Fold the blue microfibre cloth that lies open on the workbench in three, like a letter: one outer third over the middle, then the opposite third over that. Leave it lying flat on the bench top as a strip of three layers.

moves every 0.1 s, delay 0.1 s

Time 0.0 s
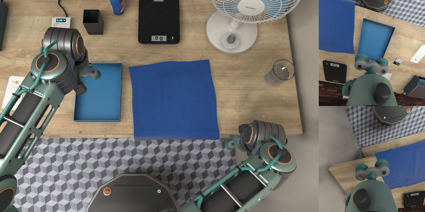C576 R552688270500600500400500500040e497613223 L440676320500600500400500499040e412622243

hold
R500499500 L500498500
R500495500e500495500 L500495500e500495500
R500490500e500490500 L500491500e500490500
R500486499e500485500 L500486500e500485500
R500482499e500482501 L500482499e500482500
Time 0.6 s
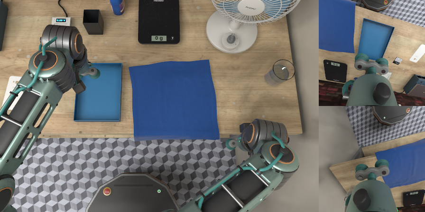C576 R552686271500600500400500500040e497611222 L440674321499600500400499499040e413620243

R500478500e500479500 L500477499e500479500
R500474500e500477498 L500474500e500478500
R499473500e501477497 L500473500e501478499
R499476500e500478498 L500476500e500478500
R500477500e500478499 L500478500e500478500
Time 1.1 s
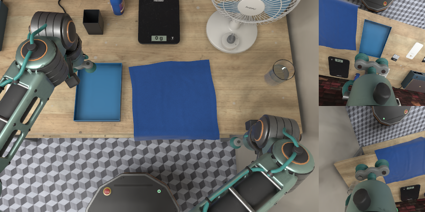C576 R552673271500600500400500500040e497600222 L440661321500600500400500499040e413609243

R501478500e500478500 L500478500e500478500
R500479500e500479501 L500479500e500478500
R500479500e500479500 L500479500e500479500
R500479500e500479500 L499480500e500479500
R500478500e500479500 L500478499e500479500
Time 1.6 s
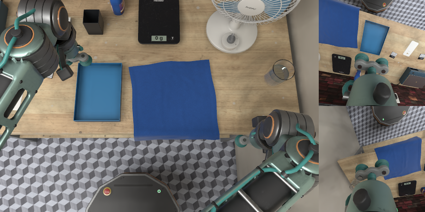C576 R552662271500600500400500500040e497589222 L440650321499600500400499499040e413598243

R500479500e500479500 L500479499e500479500
R500480500e500479500 L500480500e500479500
R500481500e500479501 L500481500e500479501
R500479500e500478500 L500478500e500478500
R500477500e500478499 L500477500e500478500
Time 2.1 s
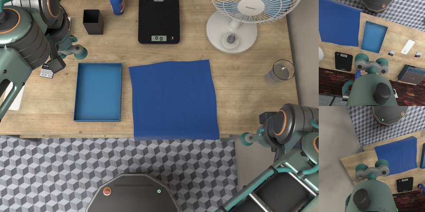C576 R552651271500600500400500500040e498578222 L440639320500600500400500499040e413587243

R500478499e499479500 L499478500e500478500
R500479499e499479501 L500479500e500479500
R500479500e500479500 L500479500e500479500
R499479500e500479500 L500479500e500479500
R500478500e500479499 L500478500e500479500
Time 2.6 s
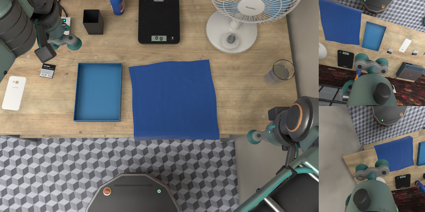C576 R552640271500600500400500500040e497566222 L440628321500600500400500499040e413576243

R500479500e500479500 L500479499e500479500
R500479500e500479500 L500479499e500479500
R500479500e500479500 L500479500e500479500
R500479500e500479500 L500480500e500479500
R500481500e500479501 L500481500e500479500
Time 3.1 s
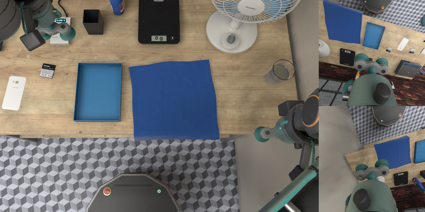C576 R552628271500600500400500500040e497555222 L440617321500600500400500499040e413565243

R500484500e499480503 L500483500e499479501
R500488500e499483503 L499487500e499482501
R500492500e499490502 L500493500e499489501
hold
L500499500
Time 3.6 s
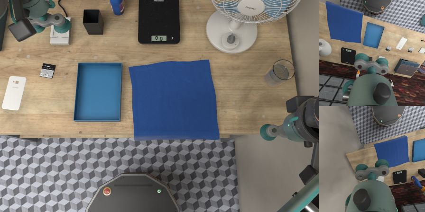C576 R552622271500600500400500500040e497546223 L440610320500600500400500499040e412556243

hold
hold
hold
R495516506503516502500 L508519497503486496500
R491534513506533503500 L516538494506473492500
R490542517507540504500 L519546492506466491500
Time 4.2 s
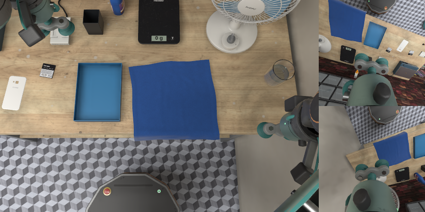C576 R551626272499600502401498515040e498547223 L442616320503600503401503486040e411555243

R490542518507541505500 L519545493504466490500
R490541518507541506500 L520546492503466489500
R491542517506541507500e510508523 L521546492503466489500
R491542517506541508500e511510526 L520546491502467488500
R491542517506540509500e512512527 L520546492501467487500
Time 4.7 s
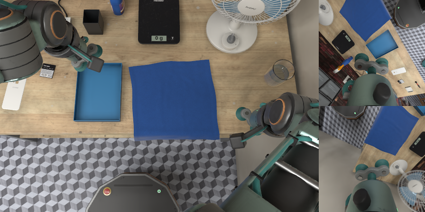C576 R546648282495599515436485576040e503549233 L453640316515598516429521433040e398560251

R490542517505540510500e514514528 L520546492500467486500
R490542517505540512500e515516529 L520546492499468485500
R491542517505540513500e516518530 L519546492499468484500
R491542516505539513500e516521531 L519547492498468484500
R491541517505539514500e516523532 L520547492497469483500
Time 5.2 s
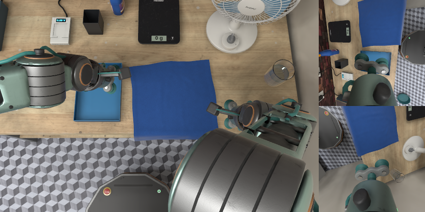C576 R541670291492596528505472596040e510557248 L463664311527592527484532407040e392573264

R491542517504539515500e517527532 L520547492496469482500
R490542517504538517500e518530531 L520547492496470481500
R490542517504538517500 L520547492495470481500
R491542517504538518500 L520547492494471480500
R491544517503538520500 L520548492494471479500
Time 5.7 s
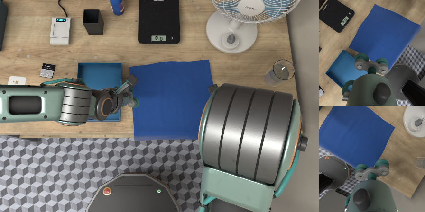C576 R536692300489591541571479567040e518571264 L474689307538585538544519413040e395593277

R491544517503537521500 L520549491493472478500
R490544518503537522500 L520549491492472477500
R490544518502537523500e519544520 L520549492491473476500
R491541516502534523500e524542516 L518545493492475478500
R494526510502522515500e521527508 L511529495495484486500
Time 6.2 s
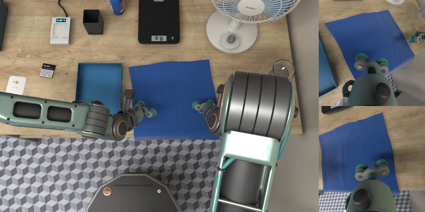C576 R531715309485584552599513508040e529592276 L484714303548573548582482445040e398624284

hold
hold
hold
L499500500
hold
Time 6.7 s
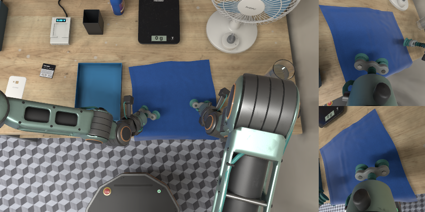C576 R530719311485582555598522495040e534599278 L486719302549571551585474454040e398634284

L501501501500500499500
L501500501
R500500500
hold
hold
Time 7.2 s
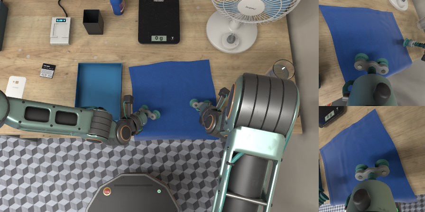C576 R530719311485582555598522495040e534599278 L486719302550570551585473454040e398634284

hold
R498515505e510515503 L502514505
R497530510e523527504 L503528510
R497536514e528534503 L508532513
R498530512e527530500 L511527512
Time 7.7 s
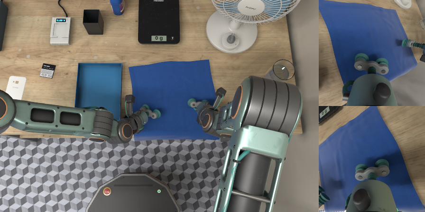C576 R529727314485582555598522495040e539605279 L487726305550570551585473454040e400638283

R499517498e526517496 L508516501
R500506482e523508494 L502506488
R500503472e519504494 L498502481
R500503472499500500500e512504496 L499502480
R501504472 L500502480
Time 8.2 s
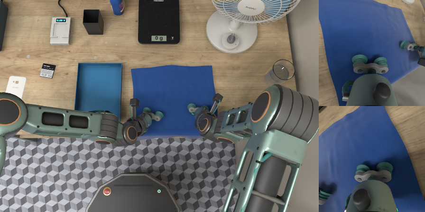C576 R528732309485582556598521495040e550613277 L490731302550570551585474454040e404644282

R502503473 L500502480
R502503481 L500502486
R501503491
hold
L499502500499500500500
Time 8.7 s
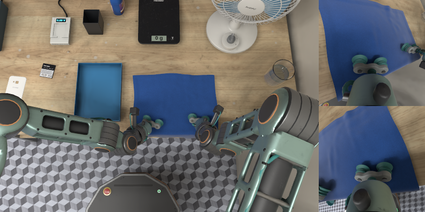C576 R528732301485582555598521495040e554613276 L490731296550570551585474454040e404645282

hold
hold
hold
hold
hold
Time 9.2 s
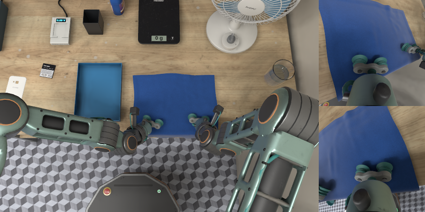C576 R528732301485582555598521495040e554613276 L490731296550571550585474454040e404644282

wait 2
L500502499e495507499
Le482524496
L499502500e472538492
L498502501500500500500e469546487
Le472547483
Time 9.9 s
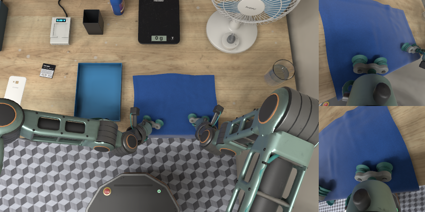C576 R528732301485582555598521495040e554613276 L490731295550571550585474454040e398653281

Le476547479
L498502501e480547476
Le483546473
Le487544470
L498502501e492542467
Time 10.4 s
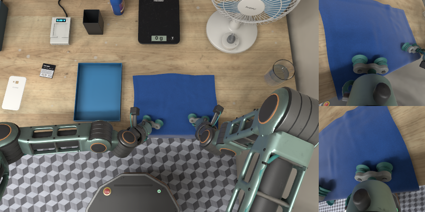C576 R528732301485582555598521495040e554613276 L490731295550571550584474453040e387676270

R501501499 L498501501e495539467
R500489500 L496490501e497524478
R500476499501500500500 L496477501501499500500
R499476491505499500500 L498477495504492502500
R500485480508499499500 L500485485507485505500
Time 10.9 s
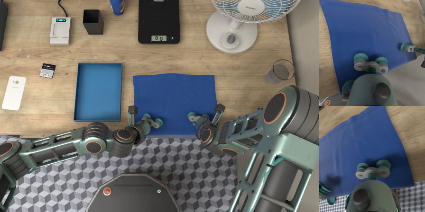C576 R528726300485582556598521495040e554608275 L489725296549570551585474454040e385691258

R501492474510499499500 L502492477508481507500
R501495472510498499500 L502494476508480508500
R501502467510498498500 L502502473507481508500
R500509463509498498500 L501511470506482508500
R501513460509499498500 L501516468505482509500
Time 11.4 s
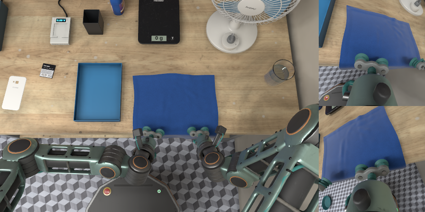C576 R527723288485573567598520501040e569618269 L490723285524567570597488479040e395689261

R502513461509499498500e545588450 L502515468504483509500
R505508473506500498500e530560456 L501509478502489506500
L500503490501495503500
R500500499502500500500
hold
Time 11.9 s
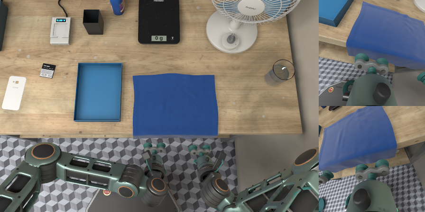C576 R529728273486565575599516504040e585649252 L490728273499564577600500501040e409691258

hold
hold
L501500499
R500500499 L500500499
R500500499 L500500499
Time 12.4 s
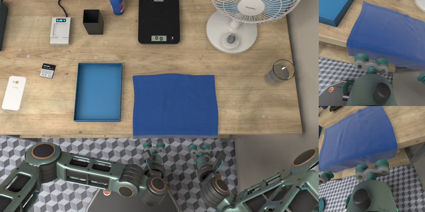C576 R529728273486564575599516504040e586650251 L490729273499564577600500501040e410691258

hold
hold
R500516499e502511494 L500515499
R500532499e502522488 L500530498
R500540499e501528486 L501537498
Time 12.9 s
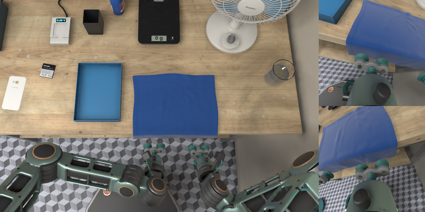C576 R529732273486564575599516504040e586651250 L490733273499564577600500501040e410691258

R500541500e498527487 L502537498
R500546501e490528495 L500543500
R499549504e482528503 L498548504
R498543511 L498544511
R499532518 L498533519
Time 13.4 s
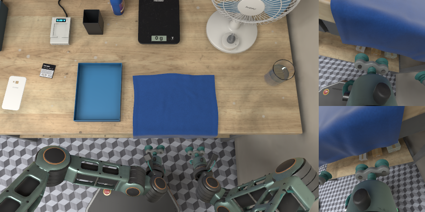C576 R528756274486564576599517504040e582667246 L490755273499564577600500501040e415692255

R500518521 L499518529
R500506520 L499506534
R500494517 L499494526
R499487513 L499487514
R499483512 L500483505
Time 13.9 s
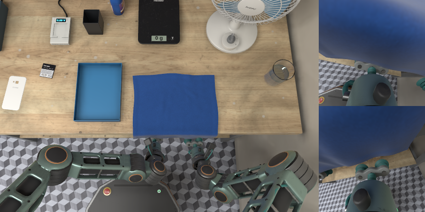C576 R528761284486564575599517504040e578667250 L490760287499564577600500501040e417691256

R500482512 L500482501
R500481505 L500481496
R500481495 L500481490
R500480484 L501480483
R501478479 L501479479
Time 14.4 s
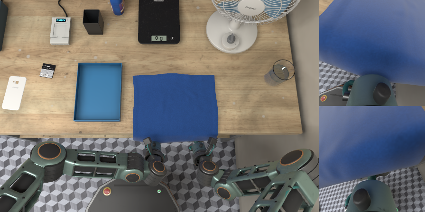C576 R528751286486565575599516504040e582659251 L490751285499564577600500501040e413690258

R502474486 L502476486500500500500
R503471496 L502473495
R503469502 L502471502
R503470503 L502472504
R503472506 L502474506
